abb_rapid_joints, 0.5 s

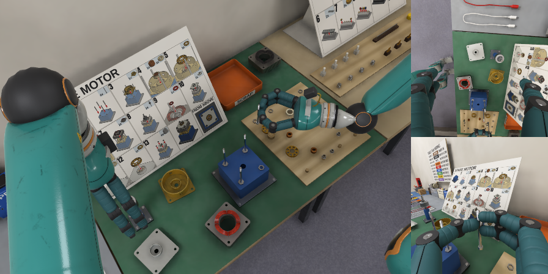R joints 76 73 -96 119 129 50 42, 562 -161 142, 88 47 -3, 47 -88 0, 0, tips 0 -9 130, 12 7 131, -12 7 130. L joints 118 54 -83 61 -72 101 19, 582 225 297, 0 0 -100, 97 -23 -1, 126, tips 0 75 145, 12 -74 147, -12 -74 147. Torso joints 461. Base. Camera 277 262 778, 44 -36 -82, -75 -65 -11
T_ROB_R: MoveAbsJ [76.1,72.9,-95.9,119.3,129.1,49.8,42.0], vmax, fine, tool0;
T_ROB_R: g_MoveTo 0.0;
T_ROB_R: Set_thumb [0.0,-9.1,130.0];
T_ROB_R: Set_index [11.5,6.6,130.6];
T_ROB_R: Set_middle [-11.5,6.7,130.5];
T_ROB_L: MoveAbsJ [117.7,54.4,-83.1,61.0,-72.3,100.9,19.5], vmax, fine, tool0;
T_ROB_L: g_MoveTo 126.1;
T_ROB_L: Set_thumb [0.0,75.1,145.4];
T_ROB_L: Set_index [11.5,-74.1,146.5];
T_ROB_L: Set_middle [-11.5,-74.1,146.5];
Set_torso [461.4];
Set_base [0.0,0.0,0.0];

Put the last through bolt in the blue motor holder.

T_ROB_R: MoveAbsJ [79.4,72.5,-99.3,111.1,76.5,34.8,87.7], vmax, fine, tool0;
T_ROB_R: Set_thumb [0.0,-1.2,124.8];
T_ROB_R: Set_index [11.5,1.2,127.5];
T_ROB_R: Set_middle [-11.5,1.0,127.3];
T_ROB_L: MoveAbsJ [117.8,54.5,-83.1,61.2,-72.3,101.0,19.6], vmax, fine, tool0;
